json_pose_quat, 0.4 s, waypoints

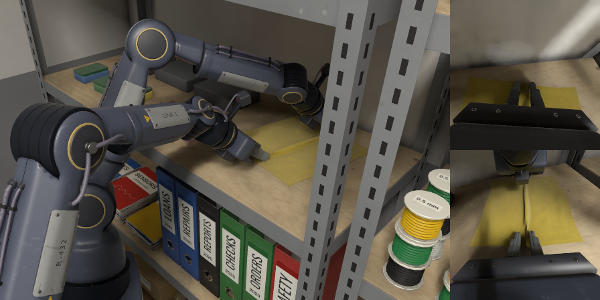R 420 349 964, 65 43 -63, 55 -84 -1, 18. L 618 473 965, 60 39 -70, 54 -84 0, 19. Camera 332 -462 1485, 1 85 -53, 100 0 1
{"right": {"position": [0.420, 0.349, 0.964], "rotation": [0.126, -0.864, -0.257, -0.413], "gripper": 0.018}, "left": {"position": [0.618, 0.473, 0.965], "rotation": [0.111, -0.885, -0.260, -0.370], "gripper": 0.019}}

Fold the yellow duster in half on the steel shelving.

{"right": {"position": [0.418, 0.347, 0.960], "rotation": [0.122, -0.868, -0.259, -0.406], "gripper": 0.007}, "left": {"position": [0.615, 0.472, 0.961], "rotation": [0.108, -0.887, -0.261, -0.365], "gripper": 0.006}}
